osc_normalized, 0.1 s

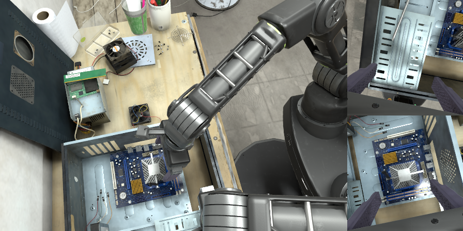R 596 -63 153, 25 0 -97, 4 -100 1, 98. L 518 128 223, 0 0 -100, 0 -100 0, 110. Camera 586 141 885, -5 -41 -91, -98 18 -3

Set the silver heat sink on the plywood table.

[0.010, -0.002, -0.071, 0.000, 0.000, 0.000, -0.78, 0.000, 0.000, 0.000, 0.000, 0.000, 0.000, -1.00]
